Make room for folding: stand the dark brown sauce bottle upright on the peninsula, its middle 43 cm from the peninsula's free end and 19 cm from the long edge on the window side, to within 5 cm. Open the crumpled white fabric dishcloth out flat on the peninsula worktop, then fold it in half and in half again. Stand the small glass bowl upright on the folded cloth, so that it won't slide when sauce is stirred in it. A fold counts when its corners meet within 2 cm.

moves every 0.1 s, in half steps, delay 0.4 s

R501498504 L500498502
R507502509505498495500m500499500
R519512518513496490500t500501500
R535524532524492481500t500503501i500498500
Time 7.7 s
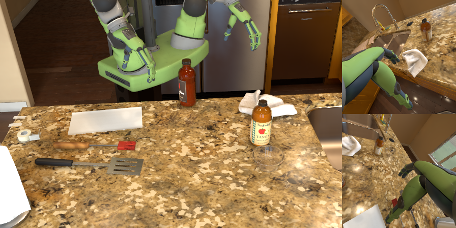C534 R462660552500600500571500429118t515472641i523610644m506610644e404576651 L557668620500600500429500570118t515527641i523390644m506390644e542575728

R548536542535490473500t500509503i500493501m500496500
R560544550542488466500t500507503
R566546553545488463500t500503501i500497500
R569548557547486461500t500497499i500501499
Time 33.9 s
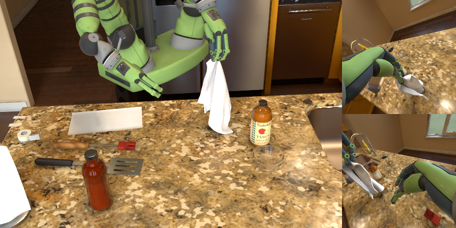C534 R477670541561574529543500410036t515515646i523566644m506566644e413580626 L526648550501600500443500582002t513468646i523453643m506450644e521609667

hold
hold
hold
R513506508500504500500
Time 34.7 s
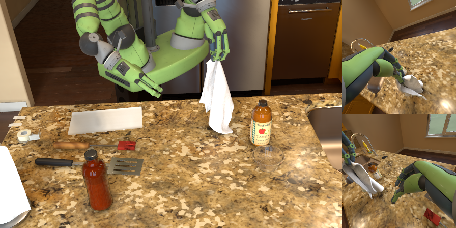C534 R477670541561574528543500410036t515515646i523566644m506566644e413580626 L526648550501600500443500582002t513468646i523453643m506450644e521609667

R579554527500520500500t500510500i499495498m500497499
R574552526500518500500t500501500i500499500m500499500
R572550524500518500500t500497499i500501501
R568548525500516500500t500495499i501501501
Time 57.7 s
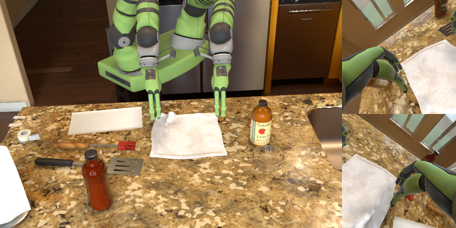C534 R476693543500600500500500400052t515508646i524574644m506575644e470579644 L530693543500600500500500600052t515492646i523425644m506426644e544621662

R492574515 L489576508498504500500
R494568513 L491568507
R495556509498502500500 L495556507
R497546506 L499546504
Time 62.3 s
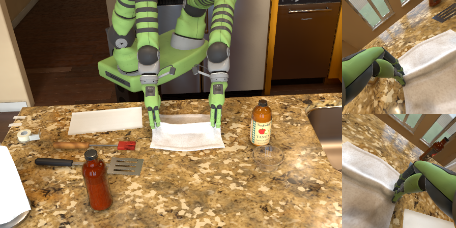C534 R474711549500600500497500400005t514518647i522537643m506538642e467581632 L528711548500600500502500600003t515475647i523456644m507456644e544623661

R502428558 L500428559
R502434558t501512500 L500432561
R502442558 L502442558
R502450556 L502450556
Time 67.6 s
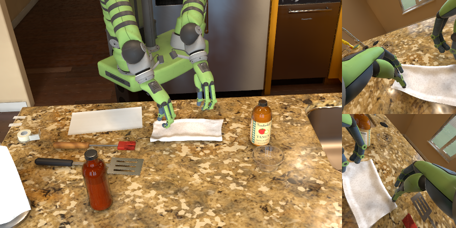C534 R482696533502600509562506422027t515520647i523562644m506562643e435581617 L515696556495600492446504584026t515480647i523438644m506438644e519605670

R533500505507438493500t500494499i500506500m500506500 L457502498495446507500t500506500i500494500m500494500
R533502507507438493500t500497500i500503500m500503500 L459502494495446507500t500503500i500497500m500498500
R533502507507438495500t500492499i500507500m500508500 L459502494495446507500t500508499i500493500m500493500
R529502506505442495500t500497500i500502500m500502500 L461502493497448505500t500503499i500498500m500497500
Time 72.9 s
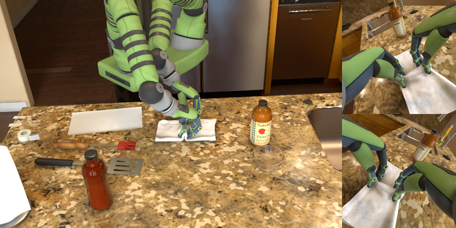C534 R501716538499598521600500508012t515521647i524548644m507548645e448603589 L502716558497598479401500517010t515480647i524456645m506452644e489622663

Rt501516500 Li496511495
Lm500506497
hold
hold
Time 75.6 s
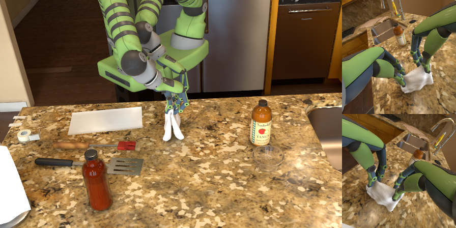C534 R493692539498598521600500508009t515523647i524545644m506548644e441593598 L494692559497598480401500517007t515477647i524457645m506453643e488614668

R572560498 L577562501
R568556499 L573558502
R562548497 L567550501
R552536499 L555540502
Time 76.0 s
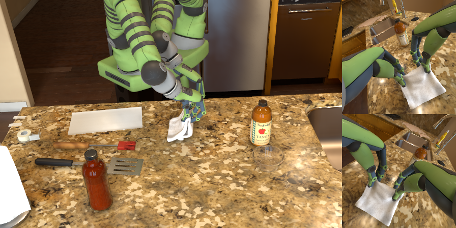C534 R506701538498598521600500508009t515523647i524545644m506548644e448598594 L507701558497598480401500517007t515477647i524457645m506453643e493614666

R540524500 L543528502
R522512501 L527514504
L515506504
R502500502
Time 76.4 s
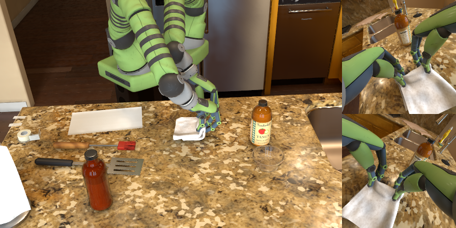C534 R518711537498598521600500508009t515523647i524545644m506548644e456605589 L519711558496598480401500517007t515477647i524457645m506453643e498617663

hold
hold
R506490501 L511494505
R514482502 L519484503
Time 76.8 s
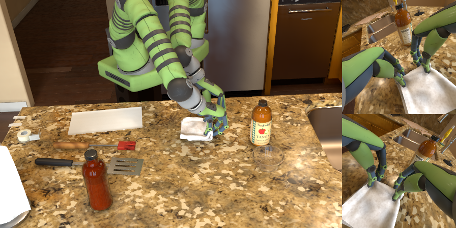C534 R523714537498598521600500508009t515523647i524545644m506548644e459607588 L524714558496598480401500517007t515477647i524457645m506454643e500618662

R524476501 L527478504
R529478502e521504505 L533480503
R531490502 L535494503
R530506500 L535508503
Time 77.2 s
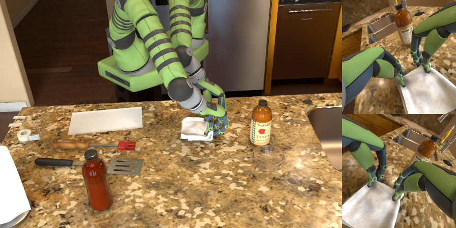C534 R524714537498598521600500508009t515523647i524545644m506548644e460607588 L525713557496598480401500517007t515477647i524457645m506454643e501618662

R528516500 L531518502
R524518501 L525518503
R516510502 L517514506
hold
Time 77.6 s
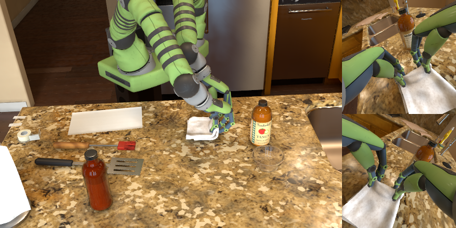C534 R529711537498598521600500508009t515523647i524545644m506548644e462607589 L530711557497598480401500516007t515477647i524457645m506454643e503617662

L505504505
hold
R498500502
R496498503 L501500506
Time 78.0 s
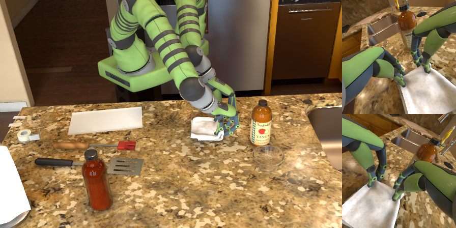C534 R533714537498598521600500507009t515523647i524545644m506548644e465610588 L534714557496598480401500517007t515477647i524457645m506454643e505618661

R486484502 L489486506
R472468504 L475470506
R452446505 L454448506
R436428507 L441432508
R428420506501500504500 L430422508499502504500
R424420507501500508500 L426422508499500508500
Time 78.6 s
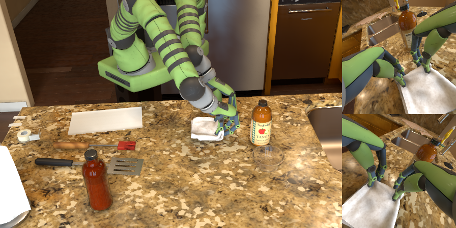C534 R532713537498598521600500508009t515523647i524545644m506548644e464609588 L533713557496598480401500516007t515477647i524457645m506454643e505617662

R424426505501500518500 L426428508501500518500
R422434507502500528500 L426436508502500526500
R422442507501500538500 L426444508503500538500
R424448507502500544500 L426448508502500544500
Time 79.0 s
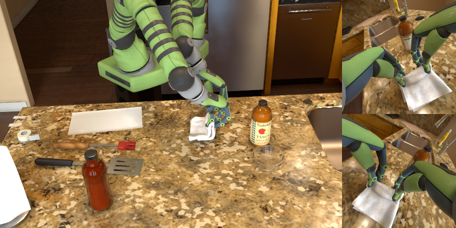C534 R522702537498598521600501507009t515523647i524545644m506548644e456601593 L523702558495598479401499517007t515477647i524457645m506454643e501612666

R424450505503500548500e525486523 L426452508502502546500
R424452505503500548500m500495498 L426454508502502546500
R426458506502500544500 L428462508502502542500
R430466506501500536500 L434468507503500536500
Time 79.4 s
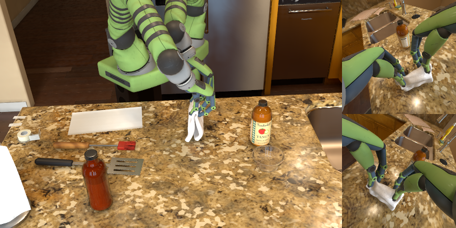C534 R510692538485597521599514507009t515523647i524545644m506548644e454596598 L510692558483596480402486516006t515477647i524457645m506454643e503609668

R436478505501500524500 L441480508501500524500
R444488506502500516500 L447490507502500514500
R448496505501500508500 L450498507
R452498505 L454502506
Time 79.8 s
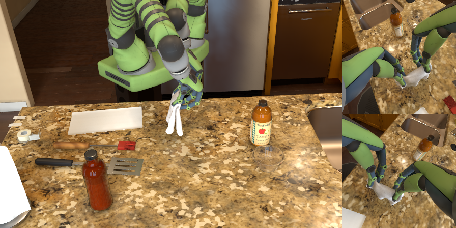C534 R495684538460589522592539508009t515523647i524545644m506548644e457594602 L496684559458589481410461517006t514476647i524457645m506454643e510606669

R460500504 L462504505
R468500504 L473502506
L484500504
hold
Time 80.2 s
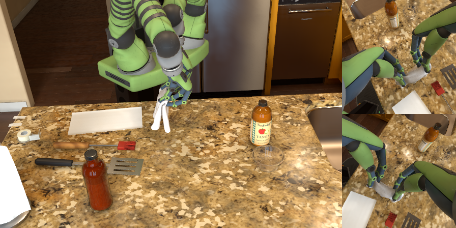C534 R484682539450584523587549508008t515523647i524545644m506548644e454592603 L485681560448584482414451516005t514476647i524457645m506454643e508606669

L499500504
R498496502
hold
hold
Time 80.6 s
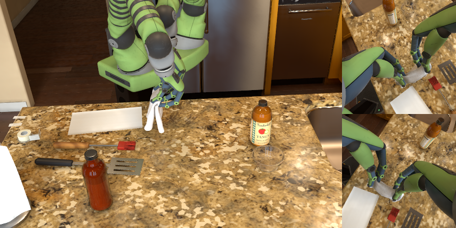C534 R479682539450584523587549508008t515523647i524545644m506548644e452591604 L480682560448584482414451516005t514476647i524457645m506454643e507607669

hold
hold
hold
hold
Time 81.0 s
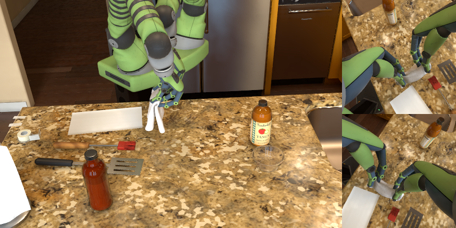C534 R479682539450584523587550508008t514523647i524545644m506548644e452591604 L480682560448584482415451516005t514476647i524457645m506454643e506607669

hold
hold
hold
hold
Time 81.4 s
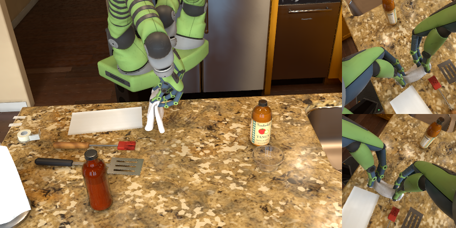C534 R479682539450583523587550508008t514523647i524545644m506548644e452591604 L480682560448584482415451516005t514476647i524457645m506454643e506607669

hold
R504504501 L506506503
R510512501 L514514502
R520524501 L525526503
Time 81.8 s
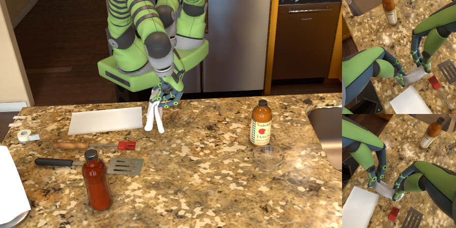C534 R479682539450583523587550508008t514523647i524545644m506548644e452591604 L480682560448584482415451516005t514476647i524457645m506454643e506607669

R528530500 L533532502
R538534501 L541538502
R548534499 L549538501
R558534498 L561538502
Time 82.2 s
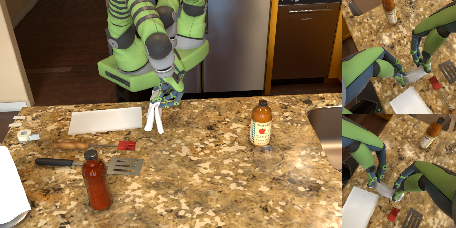C534 R480683539450584523587550508008t514523647i524545644m506548644e453591603 L480683560448584482415451516005t514476647i524457645m506454643e507607668

R564534499 L567536501
R566534499 L571536502
R568536499 L571538500
R564542499e552540483 L569542500
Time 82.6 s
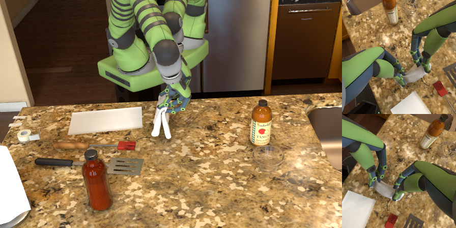C534 R486689539450583523586550508008t514523647i524545644m506548644e457594601 L487689559448584482415451516005t514476647i524457645m506454643e510608668

R562546497 L567548501
R559550500 L563554501
R558550498 L561554502
R557550500 L559554502
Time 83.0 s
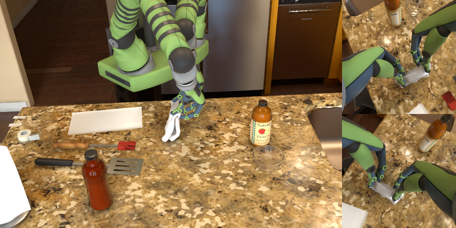C534 R497695538450583523586550508008t515523647i524545644m506548644e465599598 L498695559448584482415450516005t514476647i524457645m506454643e516609667

R554548498 L559552502
R550542499 L557546502e539522487
R546536500 L553538503
R540526500 L543530502
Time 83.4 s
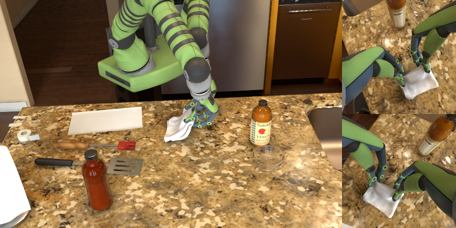C534 R508704538450583523586550508008t514523647i524545644m506548644e473606595 L509704558448584482415450516005t514476647i524457645m506454643e521612664

R531520502 L533524503
R516510500 L521514503
R506504501
hold
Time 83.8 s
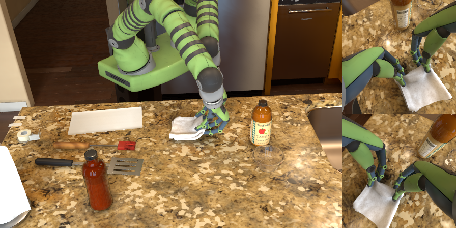C534 R517712537450583523586550508008t515523647i524545644m506548644e479613593 L518712558448584482415450516005t514476647i524457645m506454643e527615662

hold
hold
hold
hold
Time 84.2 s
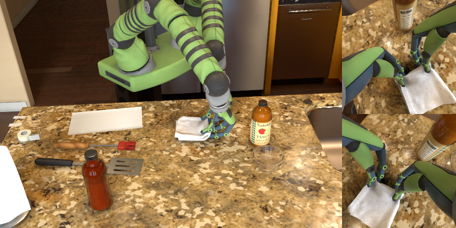C534 R521715537450583523586550508008t515523647i524545644m506548644e482616592 L522715558448584482415450516005t514476647i524457645m506454643e529616662

R498494502t501513500i497494497m500497498 L503498504t501487500i497506496m500502499
Rt501508500i499504499m500503499 Lt501492500i499496498m500496500
R498492502t500504500i499510500m500507500 Lt501497500i500489499m500491501
Ri499509499m500506500 L503498504i499489499m500492500
Rt500502500i499506499m500504500 Li499492500m500494500
Rt500499500i500506500m500505500 Lt500501500i499494500m500496500
R500496502i500503500m500503500 L501496504t500502500i500497500
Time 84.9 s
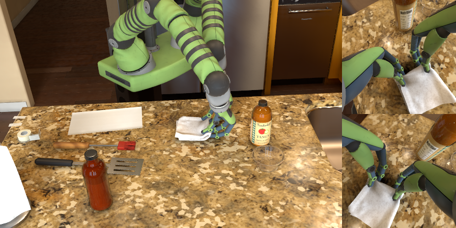C534 R521715537450583523587550508010t515525647i524549644m506551644e482616592 L522715558448584482415450516007t514474647i524453644m506451644e529616662

Rt500496500i500502500m500503500 Lt500503500i500498500m500498500
R498496502t500496500i500502500m500502500 Lt500504500i500498500m500497500
R499496504 L498496502t500504500
Ri500501500
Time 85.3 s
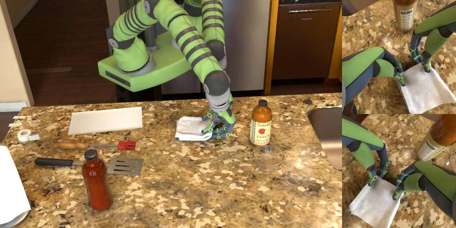C534 R521715537450583523586550508018t515526647i523559644m506558644e482616592 L522715558448584482415451516017t515475647i523442644m506442644e529616662

R501496504t500498500i500501500m500502500 Lt500502500i500498500m500498500
hold
R500492502 L503494504
R506478499 L507478505
